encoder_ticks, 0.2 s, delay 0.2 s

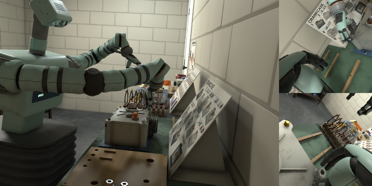R joints 100 2 -51 42 129 -95 -27, 496 192 981, 0 -1 -100, -39 92 -1, 28, tips 13 19 104, 18 59 105, 3 60 105. L joints -32 93 71 129 125 -90 54, 365 361 1093, 0 0 -100, -98 19 -1, 66, tips 13 0 105, 20 -79 106, 5 -78 105. Torso joints 202. Camera 741 -872 1241, -26 95 -18, 96 28 6
3186,2065,1463,2521,3512,962,1738,28,13,19,104,18,59,105,3,60,105,1687,3109,2858,3518,3471,1024,2659,66,13,0,105,20,-79,106,5,-78,105,202

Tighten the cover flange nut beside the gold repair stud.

3186,2066,1463,2522,3512,962,1739,14,13,27,104,18,52,105,3,51,105,1687,3110,2859,3518,3471,1024,2660,66,13,0,105,20,-79,106,6,-79,105,202
